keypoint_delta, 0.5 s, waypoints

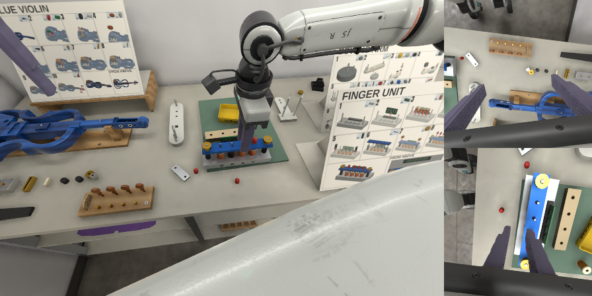R 60 370 300, 0 100 0, -13 0 99, 30. L -357 164 227, 0 100 0, -93 0 -37, 128. Base. Head -22 53. Camera 510, 0 80 60, 100 0 0

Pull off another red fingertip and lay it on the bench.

R507508533499501501499500501 L500500500 B500500500 E501499
